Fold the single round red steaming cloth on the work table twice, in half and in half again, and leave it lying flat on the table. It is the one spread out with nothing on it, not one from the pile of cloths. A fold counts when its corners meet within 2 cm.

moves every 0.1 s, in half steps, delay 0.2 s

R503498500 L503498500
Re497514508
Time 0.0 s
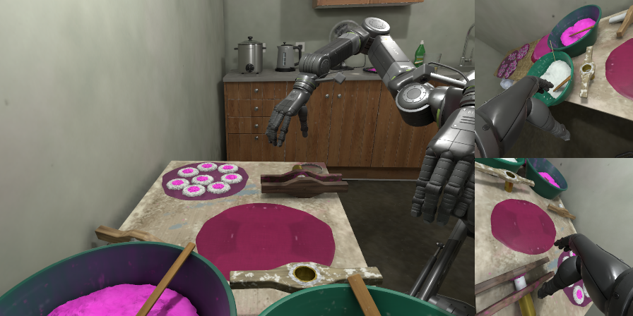C521 R540573473500600500423500436096t515488623i521606624m504606625r487607622l472604602e614505539 L576560358500600500577500564096t515512623i521394624m504394625r487393622l472396602e653527320

Re492536521
Re488554528
Re485560528
Re484560524 L501498499
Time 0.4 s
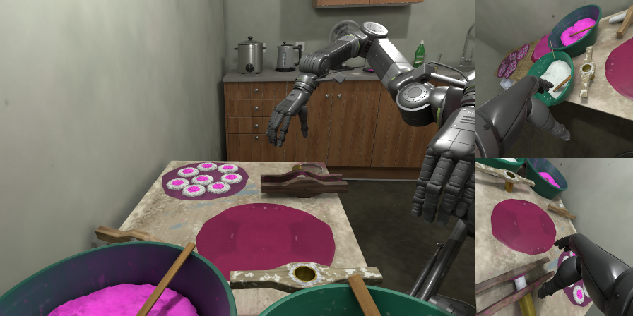C521 R540573473500600500423500436096t515488623i521606624m504606625r487607622l472604602e614508541 L577560358500600500577500564096t515512623i521394624m504394625r487393622l472396602e653527320

R501496499e485552519
Re490530510
hold
hold
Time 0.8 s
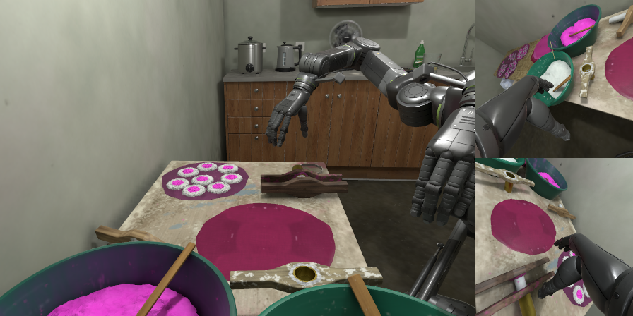C521 R539573473500600500423500436096t515488623i521606624m504606625r487607622l472604602e611520546 L576560358500600500577500564096t515512623i521394624m504394625r487393622l472396602e653527320

R486512483500494500500t500501500i500499500m500499500r500499500l500499500 L495512513500514500500t500499500i500501500m500501500r500501500l500501500
R466526467500486500500t500506501i500494501m500493500r500493500l500495503 L488524528500530500500t500494501i500506501m500507500r500507500l500505503
R446538449500478500500t500511501i500489501m500488500r500488500l500492504 L479536542500542500500t500489501i500511501m500512500r500512500l500508504
R437536442501476501500t500515501i500486501m500488500r500488500 L473538547500550500500t500485501i500514501m500512500r500512500
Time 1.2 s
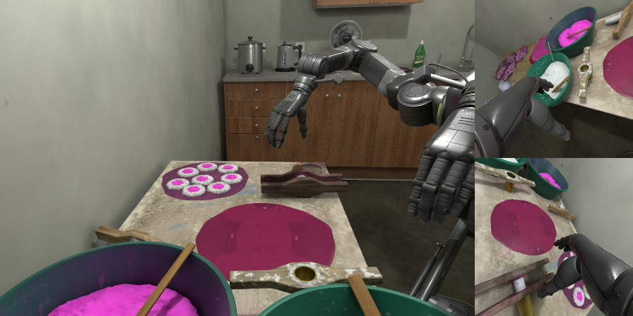C521 R538574471500600500425500434096t515489623i521605625m504606625r487606622l472603603e609522546 L576562360500600500581500559096t515511623i521395625m504394625r487394622l472397603e652528320

R431534433501474501500t500513500i500488500m500488500r500488500l501493503 L467542561501562501500t500487500i500512500m500512500r500512500l501507503
R430530432499474501500t500505500i500498500m500498500r500494500l501494502 L463542574501570501500t500495500i500502500m500502500r500506500l501506502
R428526430499474501500t500512500i500495500m500495500r500493500l500492503 L458544584501578501500t500489500i500506500m500505500r500507500l500508503e464540520
R428522433500476503500t500504500i500498500m500498500r500498500l500493502 L457540588501580501500t500496500i500502500m500502500r500502500l500507502
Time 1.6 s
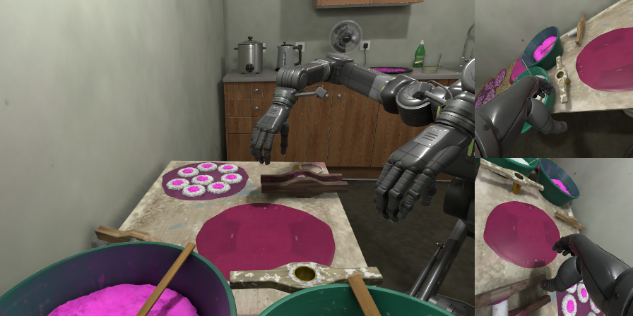C521 R524582459501600500437501422070t515505624i521589626m504591625r488591622l472595607e588531541 L570570371500600500597500524070t515495624i521411625m504409625r488409622l472405607e649535320

R427518432500474503500i500496500m500495500r500496500l500496501 L455538592501580501500i500504500m500505500r500504500
R427516432500474500500t500502500i500499500m500499500 L454536594501580501500t500498500m500501500
R426514430500474500500t501517499i500492500m500496500 L454538591501582501500t501483499i500509500m500504500
R428516430500474503500t500499500i500499500m500498500e437558389 L457542588501580501500t500501500i500501500m500502500e437540570
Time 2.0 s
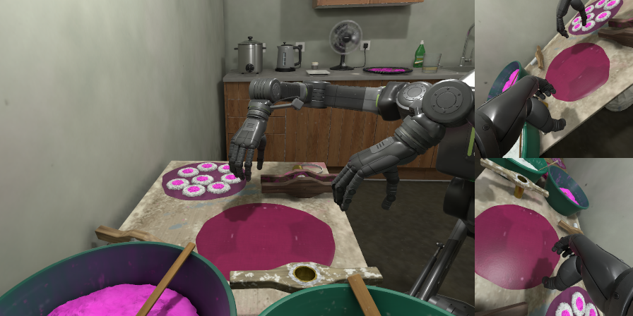C521 R508587446500600500453500412062t515510624i521587626m504588625r488586622l472587609e568551529 L560579389501600500595499469062t515490624i521414626m504412625r488413622l473413609e641543326

R430516429500474503500i500499500m500497500e444536385 L462550582501578501500i500500499m500503500e441526578
R430518432500474503500m500499500 L468556571501574501500i500497500m500501500e448512579
R432528434500474503500 L476560550501566501500e458510572
R438538440500476503500 L484558532500556503500e466520566
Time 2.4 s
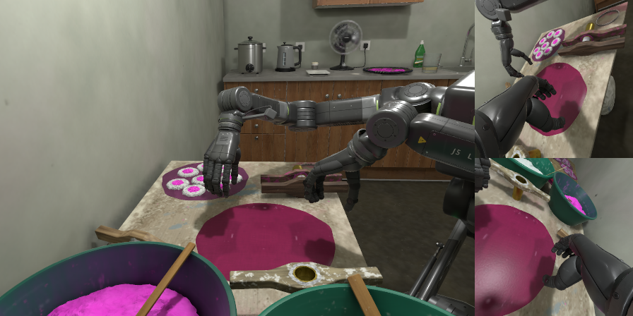C521 R492591432501600500470500405058t515512624i521584626m504585625r488585622l472587609e554565506 L552589407501600500564499423058t515489624i521416625m504415625r488415622l473413609e629551340

R457548458501480501500 L493552515500544503500e476530553
R477546475500484503500 L500544508501536501500e483530543
R492532491500490503500 L503526503501522501500
hold
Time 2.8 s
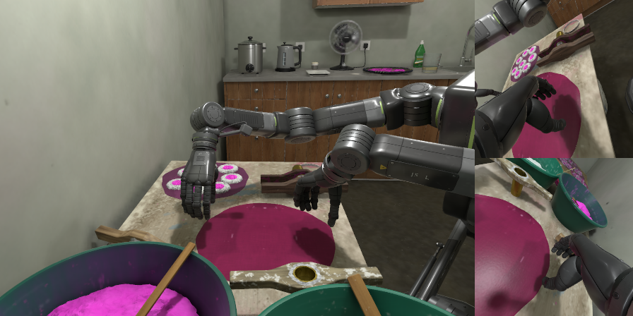C521 R481600421501600500486501401060t515509624i521584626m504585625r488585622l472587609e547566483 L548601413500600500531500405060t515491624i521416626m504415625r488415622l473413609e622554353

L503496500
hold
hold
hold
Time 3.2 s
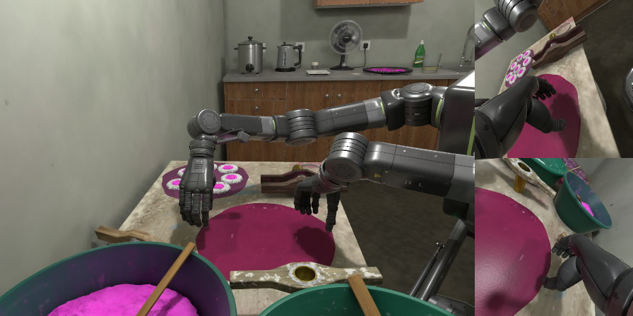C521 R480603421500600500489500401060t515509624i521584626m504585625r488585622l472587609e547567480 L548603413500600501525501403060t515491624i521416626m504415625r488415622l473413609e621557356

R504496502 L504496499
R504494502
hold
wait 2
R507516499 L507516499
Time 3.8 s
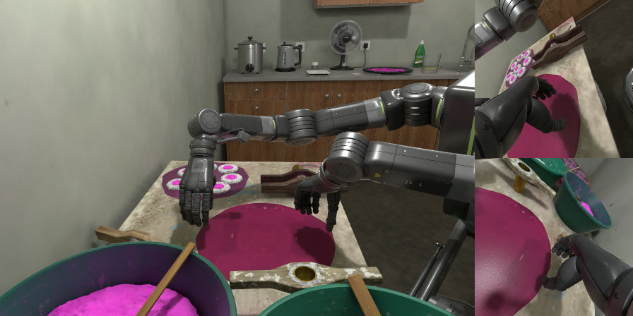C521 R480603421500600500489500401060t515509624i521584626m504585625r488585622l472587609e547567480 L548603413500600501525501403060t515491624i521416626m504415625r488415622l473413609e621557355

R511534500 L510534499
R510544502 L510544499497498500500
R507536502 L506538500
R506530500 L504532502
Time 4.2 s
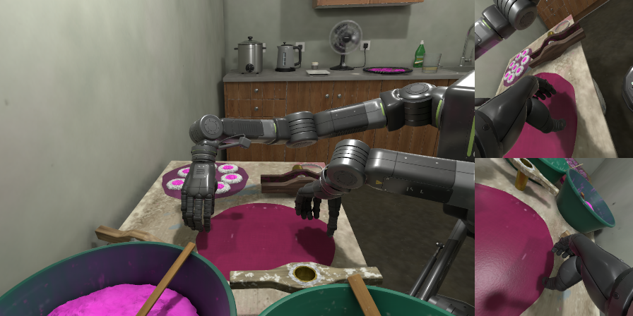C521 R481609421500600500489500401060t515509624i521584626m504585625r488585622l472587609e547570482 L549609413500600500526500403060t515491624i521416626m504415625r488415622l473413609e622560355

R503526500 L504526502
R503520500 L504520502
R503514500 L503514500
R503506500 L503508500
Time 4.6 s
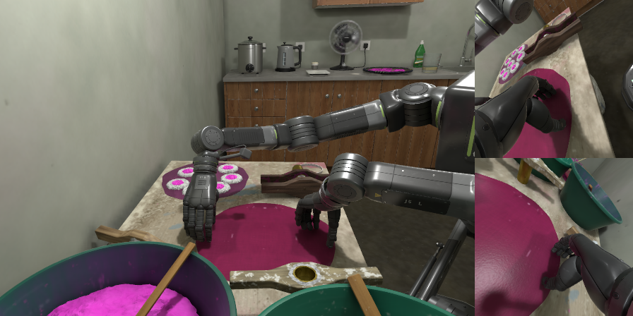C521 R481615421500600500489500401060t515509624i521584626m504585625r488585622l472587609e548572481 L549615413500600499526499403060t515491624i521416626m504415625r488415622l473413609e622563355

hold
Ri500501500
hold
Li500499500
hold
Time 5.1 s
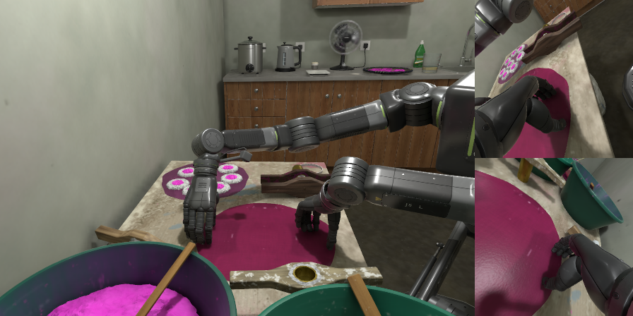C521 R481615421499600500489500401060t515509624i521584626m504584625r488585622l472587609e548573481 L549615413500600500526500403060t515491624i521416625m504416625r488415622l473413609e622564356

Rt500503500i500498500m500497500r500497500l500497500 L501502499t500497500i500502500m500502500r500503500l500502500
Rt500505500i500496500m500495500r500495500l500495500 Lt500495500i500505500m500505500r500505500l500504500
Ri500495500r500495500l500495500 Lr500505500l500504500
Rt500505500i500495500m500495500r500495500l500495500 L503502497t500495500i500505500m500505500r500505500l500504500
Rt500505500i500495500m500495500r500495500l500495500 Lt500496500i500505500m500505500r500505500l500504500
Ri500495500m500495500r500495500l500495500 Lt500496500i500505500m500505500r500505500l500504500
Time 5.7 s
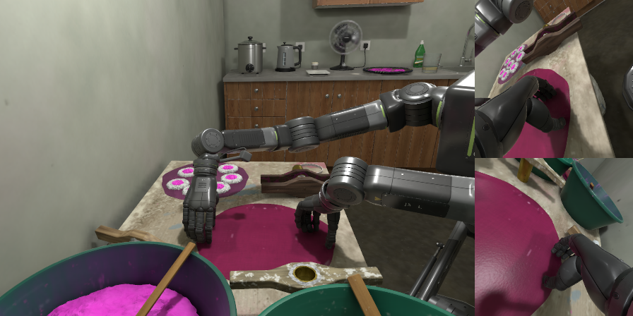C521 R481615421500600500489500401053t515512624i521580626m504580625r488580622l473581609e548573481 L549615414500600500526500403053t515487624i521419625m504420625r488420622l473418609e622564356

Rt500504500i500495500m500495500r500495500l500495500 Lt500496500i500505500m500505500r500505500l500504500
Rt500504500i500495500m500495500r500495500l500495500 Lt500496500i500505500m500505500r500505500l500504500
Rt500504500i500495500m500495500r500495500l500495500 Lt500496500i500505500m500505500r500505500l500504500
Rt500505500i500494500m500495500r500495500l500495500 Lt500496500i500505500m500505500r500505500l500504500
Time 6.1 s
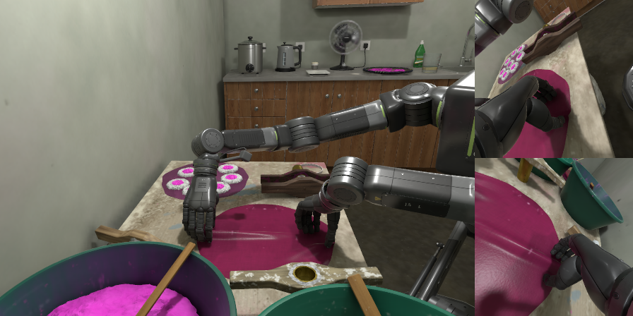C521 R481615421500600500489500401044t515516624i521576626m504574625r488573622l472575609e548573481 L549615414500600500526500403044t515483624i521422626m504426625r488426622l472423609e622564356

Ri500494500m500495500r500495500l500495500 Lt500496500i500506500m500505500r500505500l500504500
Rt499505500i500494500m500495500r500495500l500495500 Lt500495500m500505500r500505500l500505500
Rt499505500i500494500m500495500r500495500l500495500 Lt500495500i500506500m500505500r500505500l500505500
Rt499505500i500494500m500495500r500495500l500495500 Lt500495500i500506500m500505500r500505500l500505500
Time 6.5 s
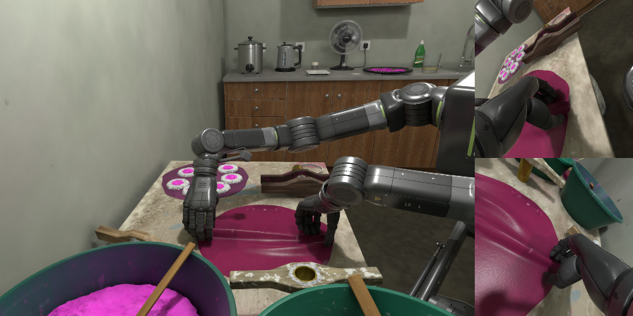C521 R481615421500600500489500401035t516520624i521571626m504569625r488568622l472569609e548573481 L549615414500600500526500403036t515480624i521426626m504431625r488432622l472428609e622564356

Rt499505500i500494500m500495500r500495500l500495500 Lt500495500i501506500m500505500r500505500l500505500
Rt499506500i500493500m500495500r500495500l500495500 Lt500495500i501506500m500505500r500505500l500505500
Rt499506500i500493500m500495500r500495500l500495500 Lt500495500i500507500m500505500r500505500l500506500
Rt499506499i500493499m500495500r500495500l500495500 Lt500494500i500507500m500505500r500505500l500506500
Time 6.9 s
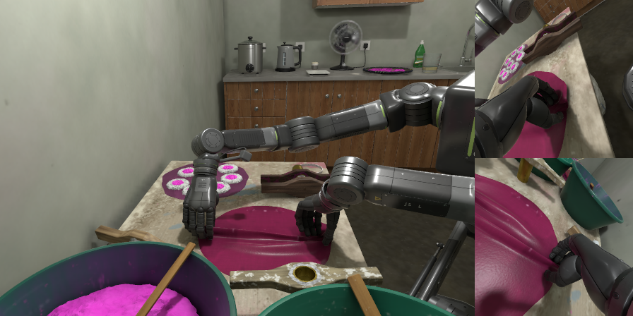C521 R481615421500600500489500401022t516525625i521564626m504562625r488561622l472562609e548573481 L549615414500600500526500403024t515474625i521432626m504438625r488438622l472435609e622564356

Rt499506499i500493499m500495500r500495500l500495500 Lt500494500i500507500m500505500r500506500l500506500
Rt499506500i500493500m500495500r500495500l500495500 Lt500494500i500508500m500505500r500506500l500506500
Rt499504500m500495500r500494500l501494500 Lt500494500i500508500m500506500r500506500l500506500
Rt499504500i500495500m500495500r500494500l501494500 Lt500494500i500508499m500506500r500506500l501506500
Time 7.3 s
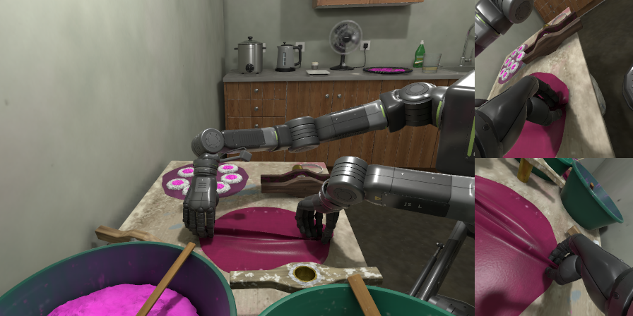C521 R481615421500600500489500401010t516531624i521557625m504556625r488556622l472557609e548573481 L549615414500600500526500403013t515468625i521437626m504442626r488444622l472441609e622564356

Rt500505500i500493499m500495500r500494500l501494500 Lt500494500i500509499m500506500r500506499l501506500
Ri500493499m500495500 Lt500494500i500508499m500506500r500505499l501505500
Rt499505500m500495500 Lt500493499i500507498m500506499
Rt499507500 Lt500491499i500506498m500502499
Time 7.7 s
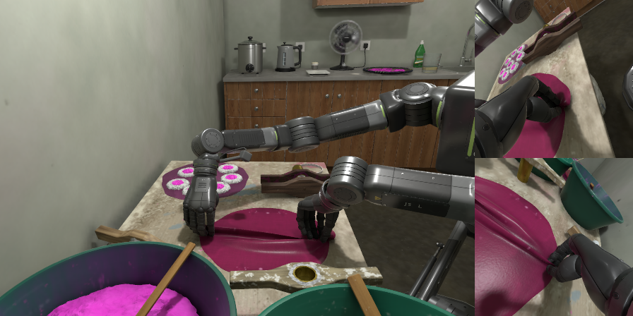C521 R481615421500600500489500401000t516536625i521551626m504550625r488549622l473550610e548573481 L549615414500600500526500403001t515463625i521446626m504449626r487451622l472448610e622564356

Rt500505499m500498499 Lt500492498m500503499
Rt500511497i499493498m500496498 Lt501488496i500504499m501504498
Rt500512496
Ri499493497 Li499504499
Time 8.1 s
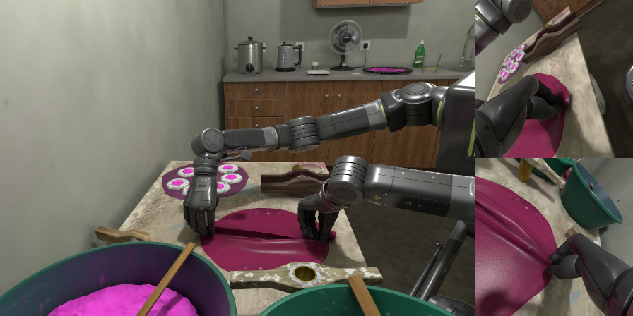C521 R481615421500600500489500401000t516536626i521550626m504549626r488548622l473549609e548573481 L549615413500600500526500403000t515461626i521451625m503450626r487453621l473451610e622564356

hold
hold
hold
hold
hold
